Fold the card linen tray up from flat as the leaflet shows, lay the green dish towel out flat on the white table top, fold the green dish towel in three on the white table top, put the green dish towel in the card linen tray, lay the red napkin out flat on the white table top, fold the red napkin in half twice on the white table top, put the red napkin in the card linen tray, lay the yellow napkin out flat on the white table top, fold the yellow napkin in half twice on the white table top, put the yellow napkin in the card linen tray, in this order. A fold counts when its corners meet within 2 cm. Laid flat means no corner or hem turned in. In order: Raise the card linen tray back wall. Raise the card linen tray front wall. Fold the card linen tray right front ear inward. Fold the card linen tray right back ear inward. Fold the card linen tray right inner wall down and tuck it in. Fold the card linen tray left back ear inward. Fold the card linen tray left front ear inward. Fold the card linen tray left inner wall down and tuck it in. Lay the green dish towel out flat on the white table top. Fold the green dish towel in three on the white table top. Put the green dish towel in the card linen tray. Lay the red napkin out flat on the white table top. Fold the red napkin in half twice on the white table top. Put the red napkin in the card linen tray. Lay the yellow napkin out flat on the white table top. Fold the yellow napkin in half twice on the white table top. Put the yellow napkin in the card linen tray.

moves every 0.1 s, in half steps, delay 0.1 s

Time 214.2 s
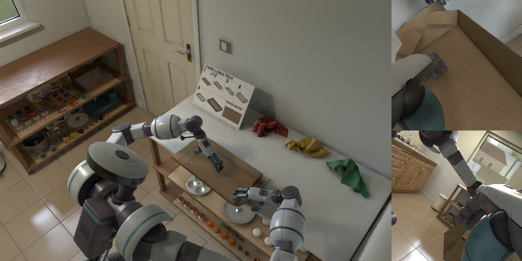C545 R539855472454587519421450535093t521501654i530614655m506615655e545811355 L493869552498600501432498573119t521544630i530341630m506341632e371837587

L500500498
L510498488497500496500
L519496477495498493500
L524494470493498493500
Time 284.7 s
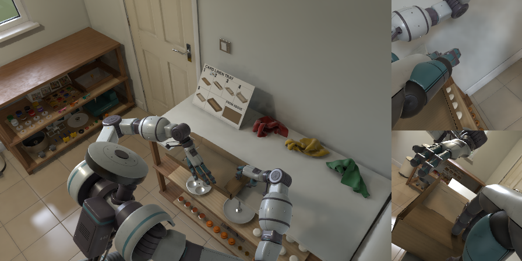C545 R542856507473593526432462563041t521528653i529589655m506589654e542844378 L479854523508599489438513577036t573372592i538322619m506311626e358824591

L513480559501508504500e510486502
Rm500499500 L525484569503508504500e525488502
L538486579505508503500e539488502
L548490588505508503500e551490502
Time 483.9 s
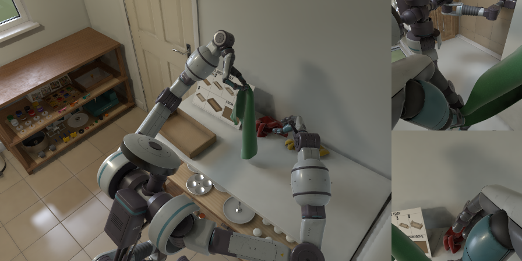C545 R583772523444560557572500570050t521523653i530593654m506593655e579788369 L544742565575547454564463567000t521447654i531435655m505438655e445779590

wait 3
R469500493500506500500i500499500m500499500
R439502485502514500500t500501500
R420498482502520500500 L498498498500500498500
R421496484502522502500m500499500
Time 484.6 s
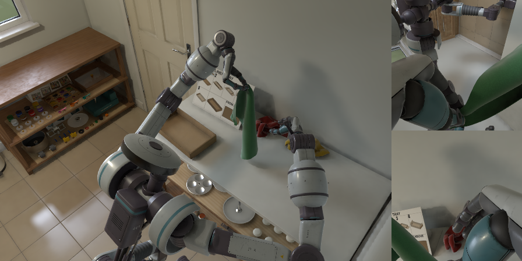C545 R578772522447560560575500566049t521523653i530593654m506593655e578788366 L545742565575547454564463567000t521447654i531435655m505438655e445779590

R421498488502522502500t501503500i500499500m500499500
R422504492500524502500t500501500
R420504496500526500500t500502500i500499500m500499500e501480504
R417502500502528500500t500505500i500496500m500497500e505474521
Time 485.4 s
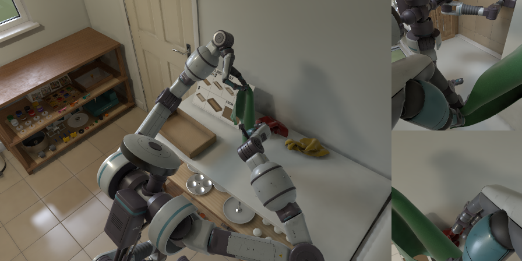C545 R547772520472556578594500534043t521527653i530591654m506590654e578781368 L544741564576546454564463567000t521447654i531435655m505438655e445780590

R444510531500534502500t500499500
R449510534500530500500i500499500m500499500
R462516540500520500500e510466606
R476520544e504480580
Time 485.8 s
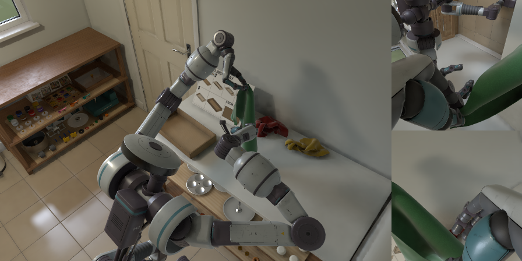C545 R536774526490555583599500511042t521527653i530590655m506589654e582773391 L544742565576546454564463567000t521447654i531435655m505438655e445780590

R491526550e504498564
R500532553t500501500i500499500e504510556 L502502498
R508534553e503512546
R512534551
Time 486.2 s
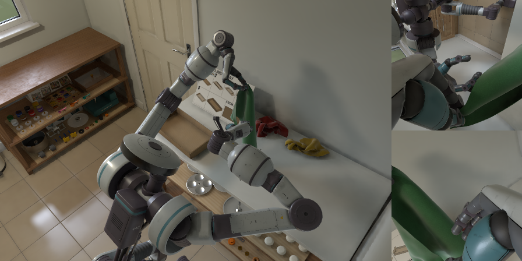C545 R533779536494555583600500508041t521527653i530589655m506589654e583772405 L544742564576546454564463567000t521447654i531435655m505438655e445780590

R513532549
R513528547
R508518529
R503508510
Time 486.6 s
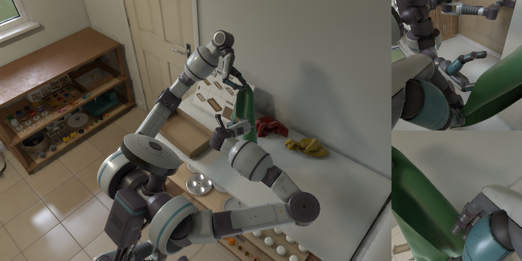C545 R536785546493555583600500508040t521528653i530588655m506589654e584775413 L544742565576546454564463567000t521447654i531435655m505438655e445780590

R500500500
hold
hold
hold
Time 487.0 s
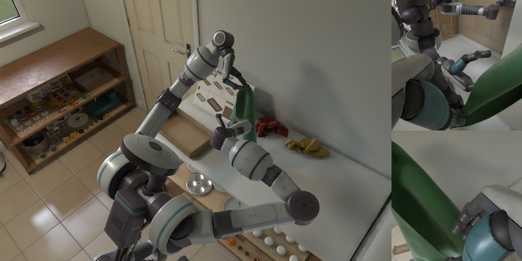C545 R536786547493555583600500508040t521528653i530588655m506589654e584776414 L544742564576546454564463567000t521447654i531435655m505438655e445780590

hold
hold
hold
hold
hold
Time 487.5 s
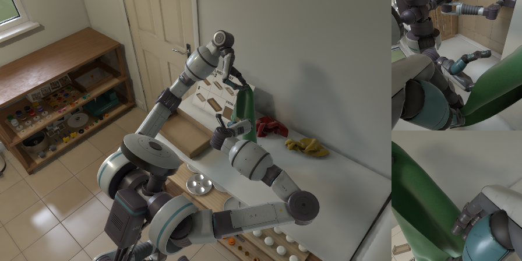C545 R536786548493555583600500508040t521528653i530588655m506589654e584776414 L544742565576546454564463567000t521447654i531435655m505438655e445780590

hold
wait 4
R499504506m500499500
R498510514
R497514521
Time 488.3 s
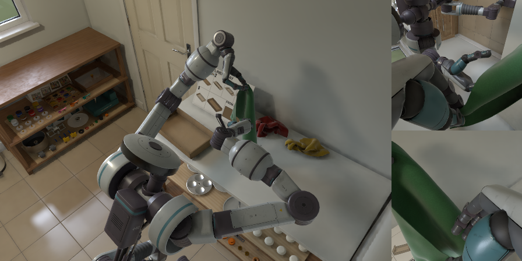C545 R536786548493555583600500508040t521528653i530588655m506589654e584776415 L544742564576546454564463567000t521447654i531435655m505438655e445780590

R496516525t500501500i500499500e499502522
R496518527e498502527
R494520529e499508531
R494520529e497508531
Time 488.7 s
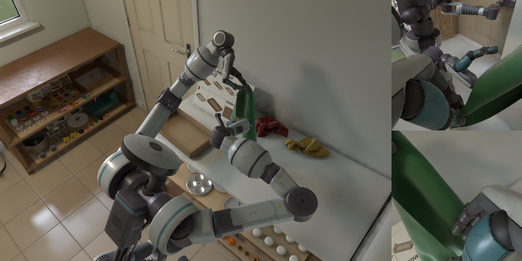C545 R535790553493555583600500508039t521528653i530587655m506588654e583777420 L544742565576546454564463567000t521447654i531435655m505438655e445780590

R492524529m500499500e499510531
R494518529
R498516527
R499514522
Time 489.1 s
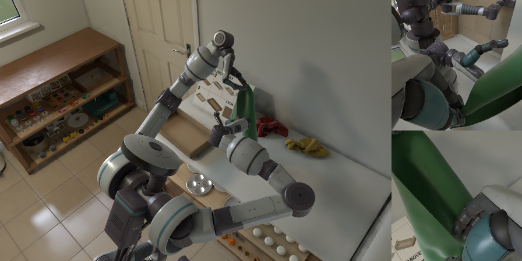C545 R534794559493555583600500508038t521528653i530587655m506587654e583779426 L544742565576546454564463567000t521447654i531435655m505438655e445780590

R501510518
R500506510
hold
hold
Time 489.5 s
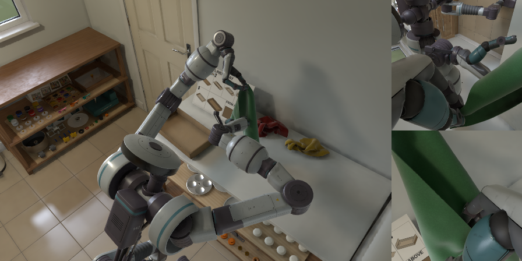C545 R534796563493555583600500508038t521528653i530587655m506587654e583781429 L544742565576546454564463567000t521447654i531435655m505438655e445780590

hold
hold
hold
hold
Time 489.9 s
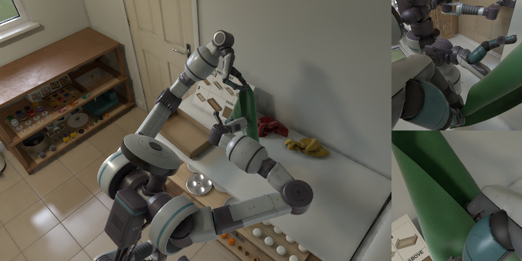C545 R534796563493555583600500508038t521528653i530587655m506587654e583781429 L544742565576546454564463567000t521447654i531435655m505438655e445780590

hold
hold
hold
hold
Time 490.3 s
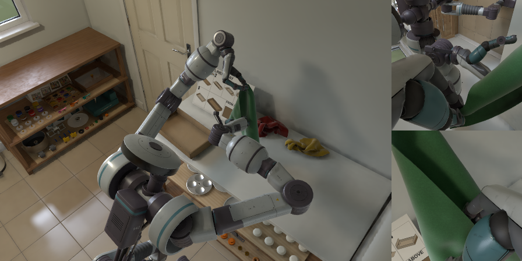C545 R534796563493555583600500508038t521528653i530587655m506587654e583781429 L544742565576546454564463567000t521447654i531435655m505438655e445780590

hold
hold
hold
hold
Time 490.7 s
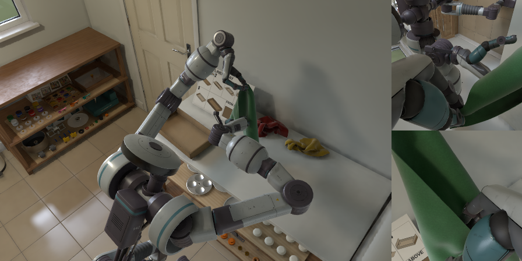C545 R534796563493555583600500508038t521528653i530587655m506587654e583781429 L544742565576546454564463567000t521447654i531435655m505438655e445780590

hold
hold
hold
hold
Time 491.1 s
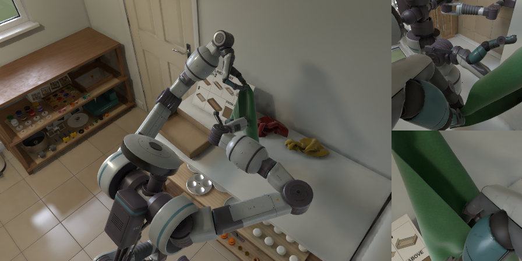C545 R534796563493555583600500508038t521528653i530587655m506587654e583781429 L544742565576546454564463567000t521447654i531435655m505438655e445780590

hold
hold
hold
hold
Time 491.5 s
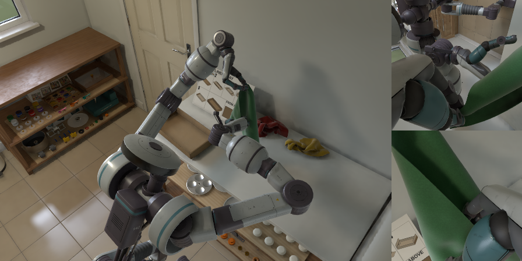C545 R534796563493555583600500508038t521528653i530587655m506587654e583781429 L544742565576546454564463567000t521447654i531435655m505438655e445780590

hold
hold
hold
hold
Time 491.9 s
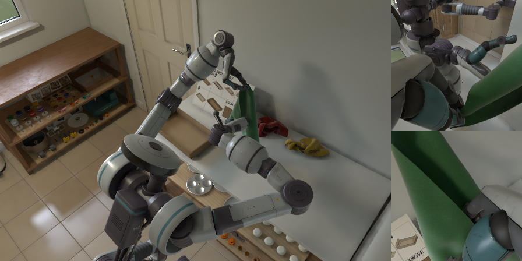C545 R534796563493555583600500508038t521528653i530587655m506587654e583781429 L544742565576546454564463567000t521447654i531435655m505438655e445780590

hold
hold
hold
hold
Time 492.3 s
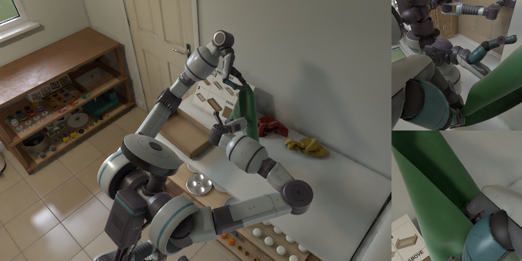C545 R534796563493555583600500508038t521528653i530587655m506587654e583781429 L544742565576546454564463567000t521447654i531435655m505438655e445780590

hold
hold
hold
hold
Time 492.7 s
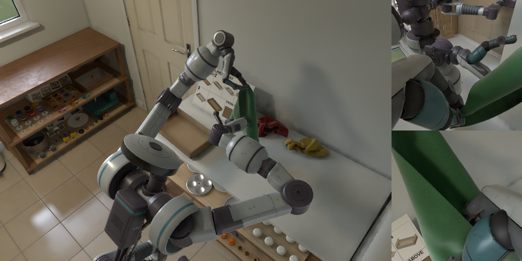C545 R534796563493555583600500508038t521528653i530587655m506587654e583781429 L544742565576546454564463567000t521447654i531435655m505438655e445780590

hold
hold
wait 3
Rt500502500i500496500m500497500
R500498500t500506500i500494500m500495500
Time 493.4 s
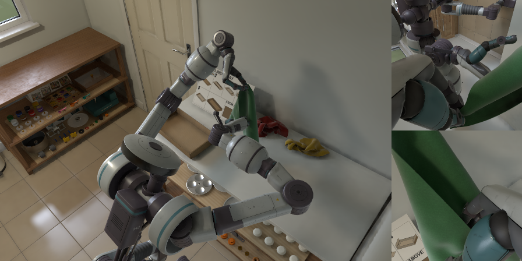C545 R534796563493555583600500508038t521528653i530587655m506587654e583781429 L544742565576546454564463567000t521447654i531435655m505438655e445780590

Rt500509500i500494500m500495500
R502496500t500505500i500493500m500494500
Rt500505500i500494500m500493500
R502496500t500503500i500494500m500495500
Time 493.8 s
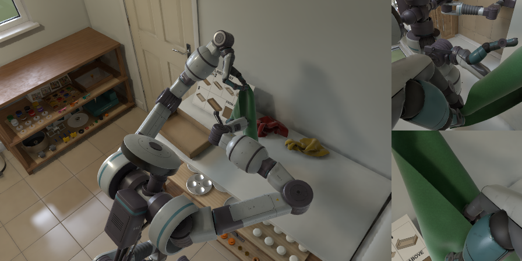C545 R534796563493555583600500508023t522536653i529579655m506580654e583780429 L544742565576546454564463567000t521447654i531435655m505438655e445780590

Rt500504500i500494500m500495500
Rt500504500i500494500m500495500
R500498500t500504500i500493500m500495500
Rt500504500i500493500m500495500
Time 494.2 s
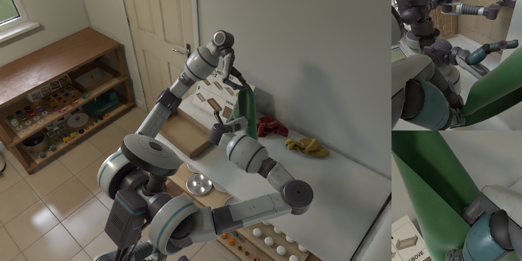C545 R534795563493555583600500508012t522540653i529572655m506573655e583780429 L544742565576546454564463567000t521447654i531435655m505438655e445780590

Rt500504500i500493499m500495500
Rt499504500i500493499m500495500
Rt499504500i500494499m500495500
Rt500505500m500495500
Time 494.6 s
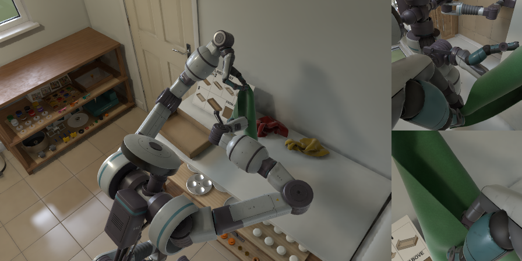C545 R534795563493555583600500508001t521544653i530564655m506567655e583780429 L544742565576546454564463567000t521447654i531435655m505438655e445780590

Rt500506500m500495500
Rt500507499m500495500
Ri500494498m500498499
Rt501514496i500490497m500496498
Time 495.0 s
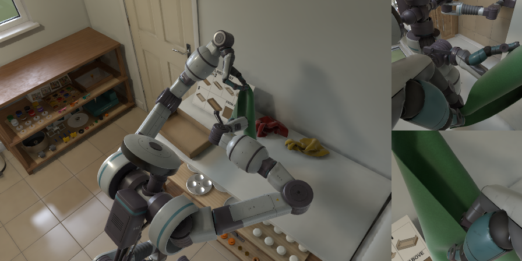C545 R534795563493555583600500508000t521546654i530564655m506562655e583780429 L544742565576546454564463567000t521447654i531435655m505438655e445780590

Rt502520493i499486495m501495497
Rt502521493i499485494
Rm501495498
hold
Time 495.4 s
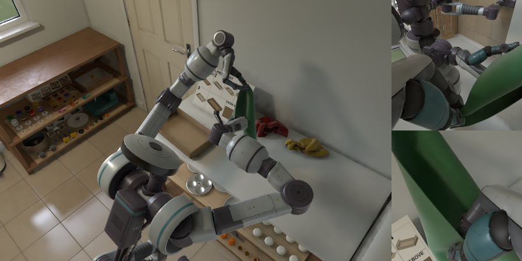C545 R534795563493555583600500508000t521546654i530562655m506561654e583780429 L544742565576546454564463567000t521447654i531435655m505438655e445780590

hold
hold
hold
hold
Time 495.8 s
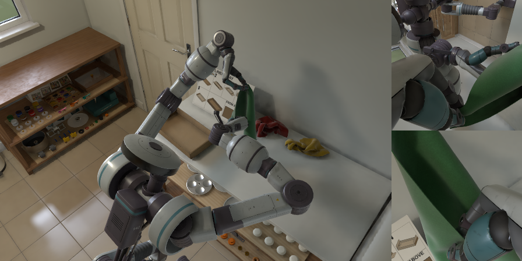C545 R534795563493555583600500508000t521546654i531561654m506560654e583780429 L544742565576546454564463567000t521447654i531435655m505438655e445780590

hold
hold
hold
hold
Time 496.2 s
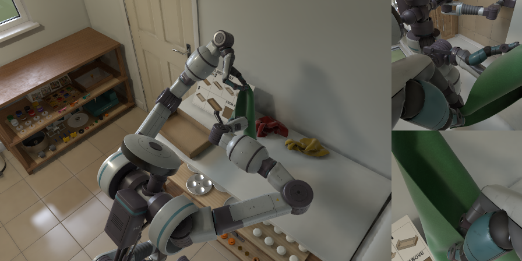C545 R534795563493555583600500508000t521546654i531561654m506560654e583780429 L544742565576546454564463567000t521447654i531435655m505438655e445780590

hold
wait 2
R502500498 L500500500500498500500
R505498493498498498500 L500496500499492504500
R510496488495496497500e503490477 L500494498497484507500
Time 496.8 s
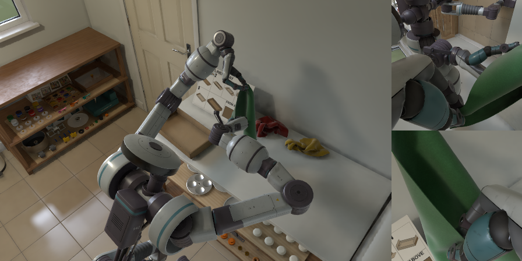C545 R534795563493555583600500508000t521546654i531561654m506560654e583780429 L544742565576546454564463568000t521447654i531435655m505438655e445780590

R516494485495496497500e502488473 L499492496497480507500
R518494483495496497500 L499492496497480507500
R516496483495496497500 L500494498497480507500
R518496485493496497500 L502494498497480507500
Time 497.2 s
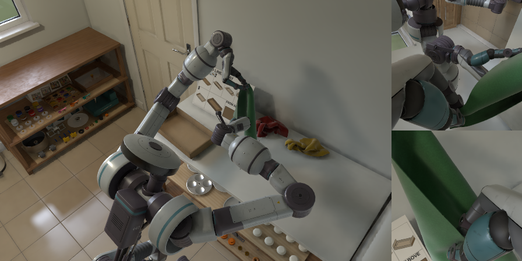C545 R537794560493558581599498510000t521546654i531561654m506560654e583779424 L544740564579549463556467576000t521447654i531435655m505438655e443779591

R518496485493496495500 L501494496495478507500
R518492485493496495500 L499492496495478507500
R517492481493496495500e501490467 L499492496495478507500e479490505
R519492481495494497500e499490466 L499492496495478507500
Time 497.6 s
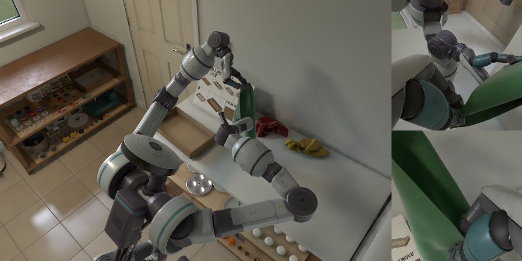C545 R541794557492561578599495513000t521546654i531561654m506560654e584778419 L545739564581552474545472585000t521447654i531435655m505438655e440779593

R521492481495494497500 L501494494495476507500e481492507
R521498481493494495500 L503502495493474509500
R524484482493494493500 L503488495493474507500
R521492479491496495500 L499496496491474507500
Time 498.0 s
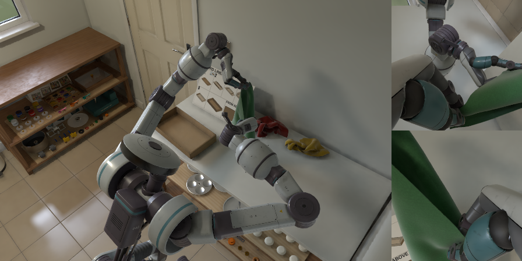C545 R545792553491565576598493518000t521546654i531561654m506560654e584776411 L545738564582556486531477592000t521447654i531435655m505438655e436777594

R523490476491496495500 L501494496491474505500
R523490476493494495500 L501494494491472507500
R523490478493494495500 L503496495491472507500
R523488478491494495500 L503496493491472507500
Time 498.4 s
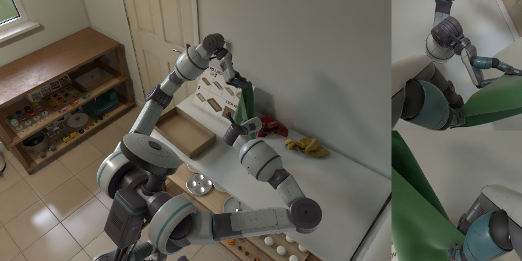C545 R549790548491569571597490522000t521546654i531561654m506560654e584775404 L546738563580560499513485598000t521447654i531435656m505438655e433776595

R523488478491494493500 L503496495487472510500e480482503
R523488480491494493500e497490466 L501494496484472513500
R523488478493494495500e495490466 L502494498482472513500
R523484478493494495500 L503496495484472513500
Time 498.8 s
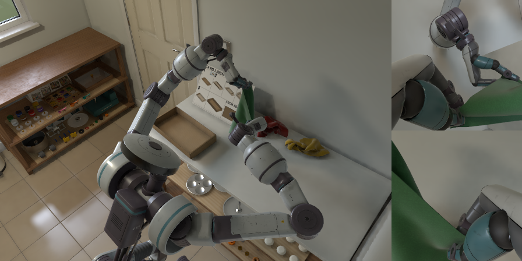C545 R554788543491574567596488526000t521546654i531561654m506560654e583774398 L546737563574567509494493600000t521447654i531435656m505438655e429773596

R525486478491494493500 L505496495484470513500
R525486480491492493500 L505496495482470513500
R525486480491492493500 L505496495480470513500
R527484478491494495500 L505496495477472512500
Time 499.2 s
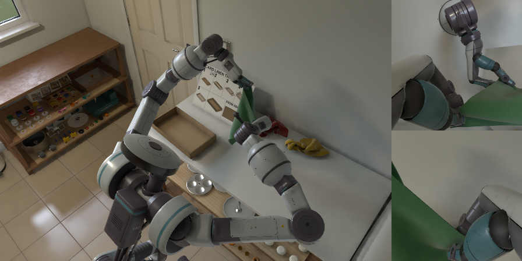C545 R559785539491578562594485532000t521546654i531561654m506560654e582773392 L547737562565575515473504596000t521447654i531435656m505438655e428769595

R525484478491494493500 L503498495477472508500
R525482478491492493500 L504500497477470508500e480492503
R525480478491492493500e492488475 L504502497477470508500e478490503
R525480476491494493500 L504500497477472506500
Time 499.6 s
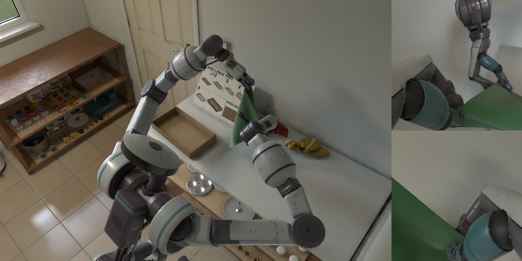C545 R564782534492582556591483537000t521546654i531561654m506560654e581772387 L547737561555582515453516587000t521447654i531435656m505438655e426768595

R518486485 L501498496484482502500
R507498493498498498500
hold
hold
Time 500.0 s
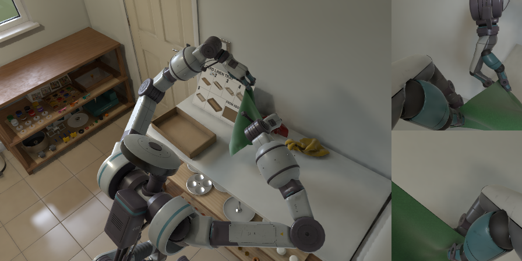C545 R568779530493585553589482541000t521546654i531561654m506560654e580771384 L547737560551585513441524577000t521447654i531434656m505438655e424767596

hold
hold
hold
R511492492495498497500 L502500498490488503500
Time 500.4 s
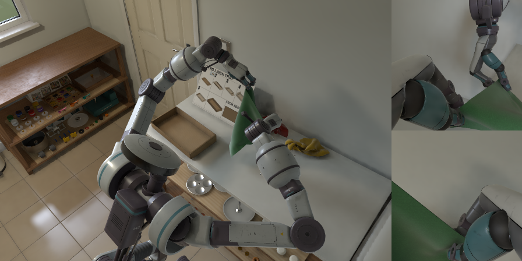C545 R568779530493585553589482541000t521546654i531561654m506560654e580771384 L548737560551585513441524577000t521447654i531435656m505438655e424767596

R524482482491494495500 L506502497483474507500
R531476475489492494500 L507502493481468507500
R531474475489492492500 L507502491481466507500
R529474477491492491500 L507502491481466505500
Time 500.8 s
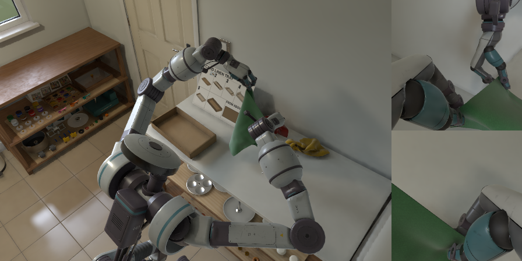C545 R572777527494587548587482545000t521547654i531561654m506560654e580770382 L548738560546588512430528566000t521447654i531434656m505438655e422765596

R529472477491492491500e494488485 L507504493481468505500e484480498
R529474477489492492500e494486487 L507506495482468503500
R529472479489492492500e495486491 L507504493482468501500
R527474480489492494500 L506508489482470499500
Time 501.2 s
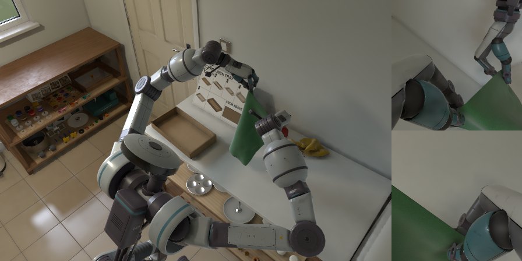C545 R578771522497591541583480551000t521547654i531561654m506560654e578768379 L550739558540591510416532543000t521447654i531434656m505438655e419761596

R528472482489492494500 L506508489482472499500
R526474482491492493500 L509508491484472498500
R521474481491492491500 L509508491486470500500
R521474481491492493500 L508510489490470503500
